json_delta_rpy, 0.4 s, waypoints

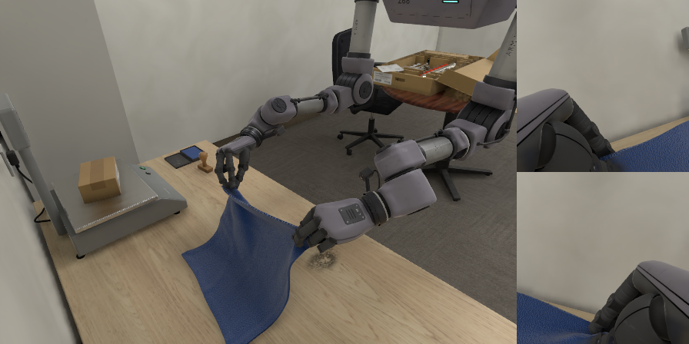R 591 -129 181, 45 49 -75, 86 -2 51, 1, tips 12 39 125, 21 52 126, 5 58 124, -12 43 56, -28 40 51. L 590 134 182, 44 -49 -75, -86 -2 -50, 0, tips 15 -37 126, 21 -51 126, 5 -48 125, -12 -43 55, -28 -40 51. Base. Camera 924 544 649, -45 -74 -51, -83 55 -7

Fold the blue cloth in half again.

{"right": {"position": {"x": -54.0, "y": 0.0, "z": -50.5}, "rotation": {"roll": 0.0, "pitch": 0.3, "yaw": 0.3}, "grip": 0.00, "thumb": {"thumb_x": 4.3, "thumb_y": 14.5, "thumb_z": -4.8}, "index": {"index_x": -1.0, "index_y": -10.8, "index_z": -4.2}, "middle": {"middle_x": 0.0, "middle_y": -2.6, "middle_z": -1.7}}, "left": {"position": {"x": -53.3, "y": 0.2, "z": -49.9}, "rotation": {"roll": 0.3, "pitch": 0.0, "yaw": -0.1}, "thumb": {"thumb_x": 1.5, "thumb_y": -19.4, "thumb_z": -6.9}, "index": {"index_x": -0.9, "index_y": 10.7, "index_z": -3.7}, "middle": {"middle_x": 0.0, "middle_y": 5.3, "middle_z": -3.6}, "ring": {"ring_x": 0.3, "ring_y": 1.6, "ring_z": 1.4}, "little": {"little_x": 0.3, "little_y": 0.4, "little_z": 0.1}}, "base": {"forward": -0.3, "left": -0.2, "turn_left": 0.0}}
